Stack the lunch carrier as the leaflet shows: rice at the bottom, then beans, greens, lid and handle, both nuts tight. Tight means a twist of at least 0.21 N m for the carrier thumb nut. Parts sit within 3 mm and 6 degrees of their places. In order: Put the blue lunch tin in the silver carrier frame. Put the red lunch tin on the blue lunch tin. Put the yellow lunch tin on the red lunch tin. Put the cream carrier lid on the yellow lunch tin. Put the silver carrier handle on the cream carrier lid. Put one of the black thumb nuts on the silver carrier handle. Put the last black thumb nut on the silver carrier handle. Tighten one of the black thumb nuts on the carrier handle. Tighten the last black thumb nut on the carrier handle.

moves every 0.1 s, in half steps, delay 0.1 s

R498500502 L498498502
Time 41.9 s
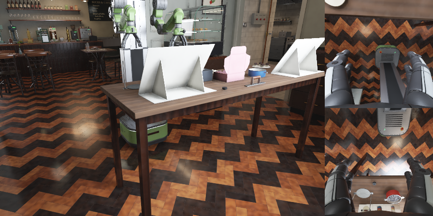C520 R438526686500600500586500552126t518426647i518574647m482574647r482426647e405491750 L533531713500600500414500448126t518574647i518426647m482426647r482574647e501495778

Lt500502499i500498499m500498499r500502499
L498500502t500510495i500490495m500490495r500510495
Lt500519488i500480489m500480489r500520489
Lt500522484i500476485m500476485r500524485
Lt500517486i500481487m500481487r500519487
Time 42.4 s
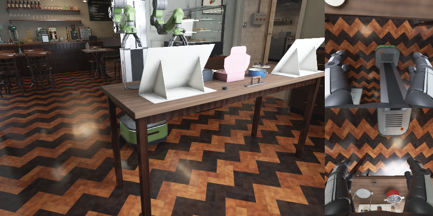C520 R438526686500600500586500552126t518426647i518574647m482574647r482426647e405491750 L533531713500600500414500448126t518592635i518408637m482408637r482592637e501495778

hold
Li500496496m500496496r500504496
hold
hold
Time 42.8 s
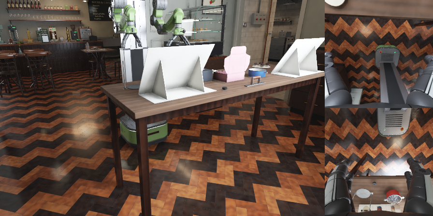C520 R438526686500600500586500552126t518426647i518574647m482574647r482426647e405491750 L533531713500600500414500448126t518601627i518398629m482398629r482602629e501495778

R509498486
R526498460
R544498431
R556500410
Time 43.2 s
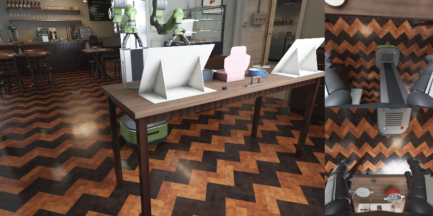C520 R441526681500600501586500552126t518426647i518574647m482574647r482426647e407491746 L532531713500600500414500448126t518601627i518398629m482398629r482602629e501495778

R557498394498504498500
R546496390498508498500
R518496394498514498500
R486496405496520499500e522492430
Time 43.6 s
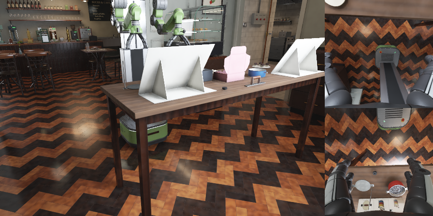C520 R452526657499600502588500547126t518426647i518574647m482574647r482426647e420490721 L533531713500600500414500448126t518601627i518398629m482398629r482602629e501495778

R449496417496524499500e501488449
R417498428496528499500e485490460
R393498439498530498500
R379498453498532500500
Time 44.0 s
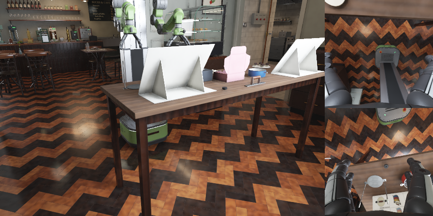C520 R437526642500600501595499530126t518426647i518574647m482574647r482426647e418487712 L533531713500600500414500448126t518601627i518398629m482398629r482602629e501495778

R375498462498532500500
R374500466498532500500
R374498468498532502500
R373500470498532502500
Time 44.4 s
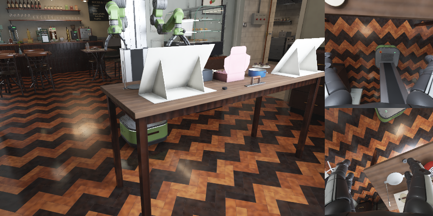C520 R412526634501600501600499508126t518426647i518574647m482574647r482426647e410487707 L532531713500600500414500448126t518601627i518398629m482398629r482602629e501495778

R375498472498532502500
R377498471498530502500
R392498474498526502500
R414498480498522502500
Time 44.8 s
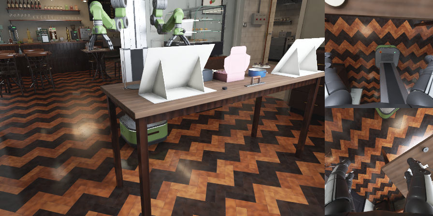C520 R387526628501600500599499487126t518426647i518574647m482574647r482426647e402486700 L532531713500600500414500448126t518601627i518398629m482398629r482602629e501495778

R446498489498514502500
R477498499
R497498503498502500500
hold
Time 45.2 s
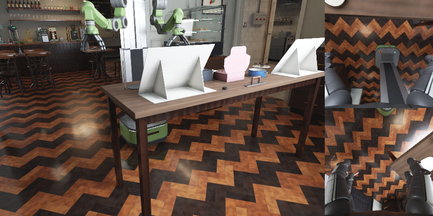C520 R380526627500600500598500481126t518426647i518574647m482574647r482426647e399486698 L532531713500600500414500448126t518601627i518398629m482398629r482602629e501495778

hold
B502500499
B507501496
R500498502 B514503493
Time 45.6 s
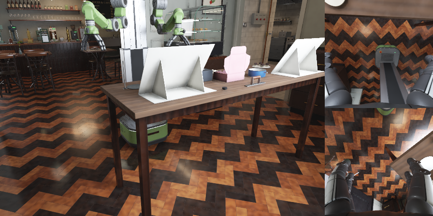C520 R380526627500600499598500480126t518426647i518574647m482574647r482426647e399486698 L532531713500600500414500448126t518601627i518398629m482398629r482602629e501495778

B522505489
B530506485
B536506481
B542507478
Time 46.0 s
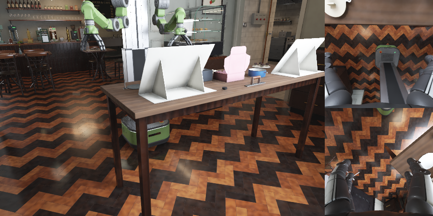C520 R381526621500600499597500476126t518426647i518574647m482574647r482426647e403486691 L537531700500600500412500452126t518601627i518398629m482398629r482602629e509495766

B547508476
B552509473
B556509471
B558510470
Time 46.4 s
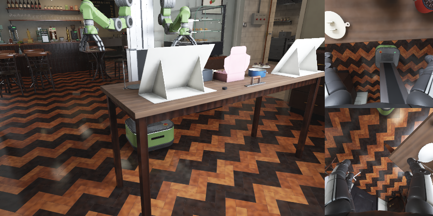C520 R382526610500600499595500469126t518426647i518574647m482574647r482426647e410486678 L544531677500600500409500459126t518601627i518398629m482398629r482602629e521495745

B560510469
B561510469
B562510468
B560510469
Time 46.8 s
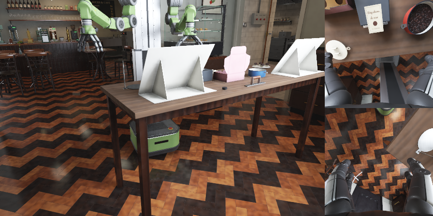C520 R384526596500600499592500461126t518426647i518574647m482574647r482426647e417486662 L551531649500600500406500467126t518601627i518398629m482398629r482602629e533495719

B558510470
B555510472
B552509473
B547508476
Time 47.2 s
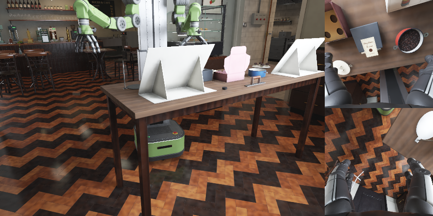C520 R383526585500600500589500454126t518426647i518574647m482574647r482426647e421486650 L554531625500600500403500474126t518601627i518398629m482398629r482602629e541495700

B541507478
B535507482
R499498506500500500500 B529506485
B522504489
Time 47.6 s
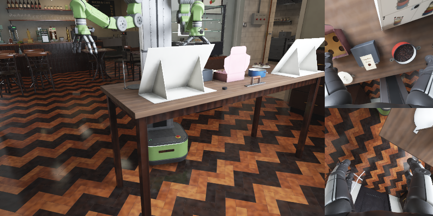C520 R383526575500600500586500449126t518426647i518574647m482574647r482426647e424486637 L555531605500600500402500480126t518601627i518398629m482398629r482602629e548495677

B514502492
B507501496
hold
hold
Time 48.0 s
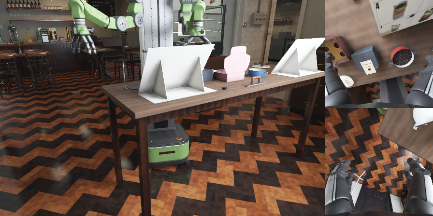C520 R382526573500600500585500447126t518426647i518574647m482574647r482426647e425486634 L555531600500600500402500482126t518601627i518398629m482398629r482602629e549495673

hold
hold
hold
hold
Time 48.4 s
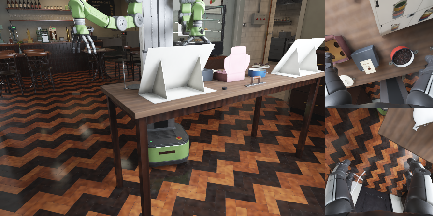C520 R382526574500600500585500447126t518426647i518574647m482574647r482426647e425486634 L555531601500600500402500482126t518601627i518398629m482398629r482602629e549495673

hold
hold
hold
L471494496500496500500
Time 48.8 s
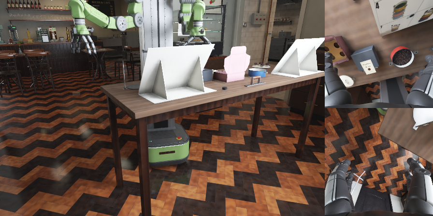C520 R382526573500600500585500447126t518426647i518574647m482574647r482426647e425486634 L555531600500600500402500482126t518601627i518398629m482398629r482602629e549495673

Re500502498 L438488487500492500500t500498502i500502502m500502502r500498502e490484490
L407482479500482500500t500496502i500505504m500505504r500495504
L388480475498474500500t500498501i500502501m500502501r500498501
L378478473498468500500t500498501i500503502m500503502r500497502
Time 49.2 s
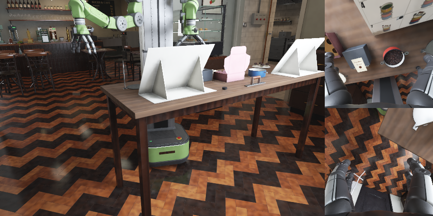C520 R382526573500600500585500447126t518426647i518574647m482574647r482426647e425486634 L538528597501600500405501470126t518598629i518401631m482401631r482599631e545492669

L376478474498464502500t500490506i500515509m500515509r500485509
L376476474498460502500t500496503i500504502m500504502r500496502
L376476474498458502500t500495504i500508505m500508505r500492505
L376476474498460502500t500501501i500498498m500498498r500502498
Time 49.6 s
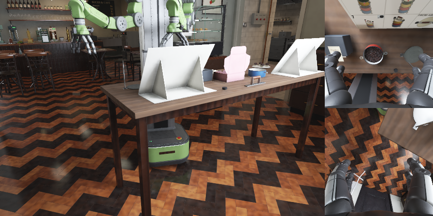C520 R382526573500600500585500447126t518426647i518574647m482574647r482426647e425486634 L512524591501600500416501446126t518592633i518409636m482409636r482591636e537489659

L376478474498460502500t500501500i500501500m500501500r500499500
L376478474498462502500i500501500m500501500r500499500
L376482474498464502500t500498502i500502501m500502501r500498501
L376492474498462502500t500497502i500504503m500504503r500496503
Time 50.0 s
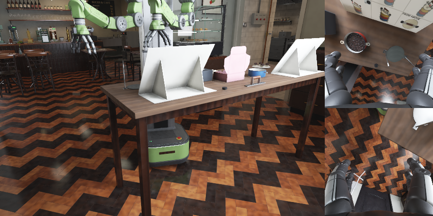C520 R382526573500600500585500447126t518426647i518574647m482574647r482426647e425486634 L489520587501600500431501427126t518593633i518410636m482410636r482590636e527486650

L380504475498460502500t500491505i500515507m500515507r500485507
L399520479498458502500t500496503i500503502m500503502r500497502
L425534484497462503500m500499500r500501500
L459544492497474503500t500503499i500496499m500496499r500504499
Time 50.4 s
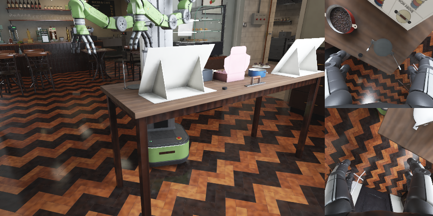C520 R382526573500600500585500447126t518426647i518574647m482574647r482426647e425486634 L464524581502600501457502410126t518587638i518417640m482416640r482584640e509486639

L485544499497486503500t500492504i500514506m500514506r500486506
L500532502t500498502i500499500m500499500r500501500
L502516502498498502500i500496498m500496498r500504498
L502504502t500503499
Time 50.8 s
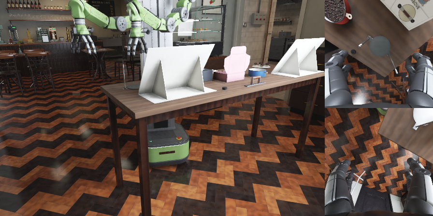C520 R382526574500600500585500447126t518426647i518574647m482574647r482426647e425486634 L462531581501600500463501407126t518585640i518418641m482417641r482583641e508490639

L502502502
hold
hold
hold
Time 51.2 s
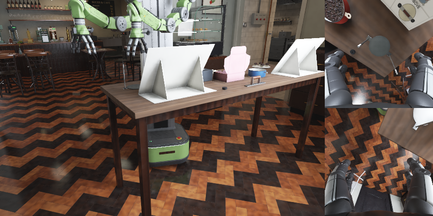C520 R382526573500600500585500447126t518426647i518574647m482574647r482426647e425486634 L462531581501600500463500407126t518586639i518415639m482414639r482586639e508490639

hold
hold
hold
L503496505
hold
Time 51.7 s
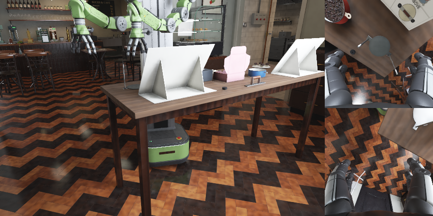C520 R382526573500600500585500447126t518426647i518574647m482574647r482426647e425486634 L462531581500600500463500407126t518586639i518415639m482414639r482586639e508490639

hold
hold
L520480500500494500500
L544464495500490500500
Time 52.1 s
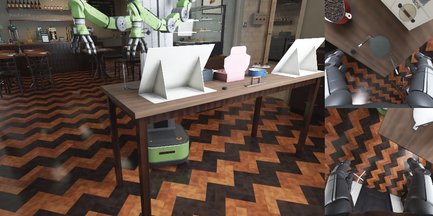C520 R382526573500600500585500447126t518426647i518574647m482574647r482426647e425486634 L462531581501600500463500407126t518586639i518415639m482414639r482586639e509490639

L574450484500488500500
L599446476500488500500
L614444471500488500500
L620446470500490500500
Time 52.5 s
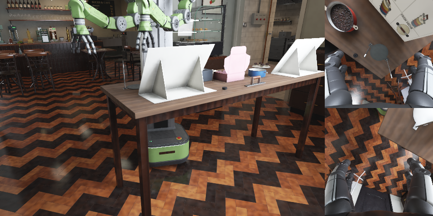C520 R382526573500600500585500447126t518426647i518574647m482574647r482426647e425486634 L481520576500600499472499404126t518586639i518414639m482414639r482586639e518486638

L620448470502488500500
L620450470502486498500
L623454471502484498500
L626458477500484498500
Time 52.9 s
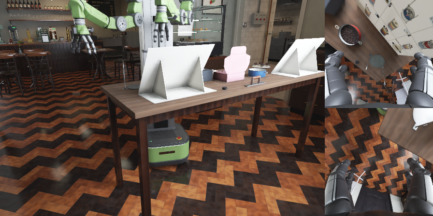C520 R382526573500600500585500447126t518426647i518574647m482574647r482426647e425486634 L505510569500600500481500402126t518586639i518414639m482414639r482586639e529475637

L629462480500484500500
L630466486500482500500
L631470490500480498500
L632478496500480498500
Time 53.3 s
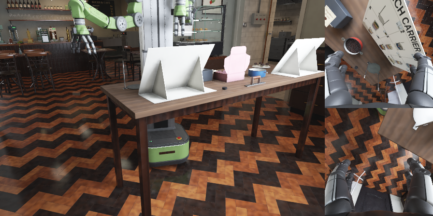C520 R382526573500600500585500447126t518426647i518574647m482574647r482426647e425486634 L528504564499600500492500400126t518586639i518414639m482414639r482586639e538470636

L633484500500480498500
L632488504502480498500
L633492510502480498500
L632496516500478500500
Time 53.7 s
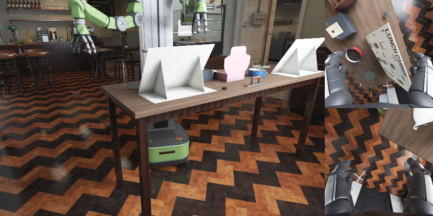C520 R382526573500600500585500447126t518426647i518574647m482574647r482426647e425486634 L555501564500600500506500400126t518586639i518414639m482414639r482586639e549466636

L632500525500478500500
L632500531500478498500
L629500539500480498500
L626498544500480498500
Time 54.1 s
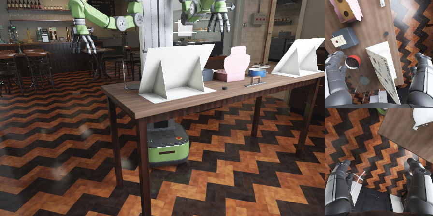C520 R382526573500600500585500447126t518426647i518574647m482574647r482426647e425486634 L585501569500600500523500403126t518586639i518414639m482414639r482586639e563465638

L624498551500478498500
L621498558500478498500
L616498565500478498500
L613498570500478500500
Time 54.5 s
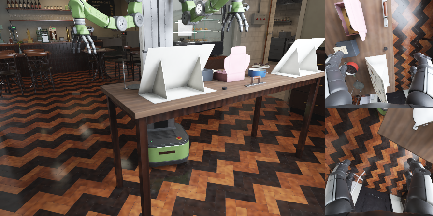C520 R382526573500600500585500447126t518426647i518574647m482574647r482426647e425486634 L610501579500600500538500408126t518586639i518414639m482414639r482586639e574465642

L611500576500478500500
L608500581502480498500
L602498584502480498500
L599498587500478498500
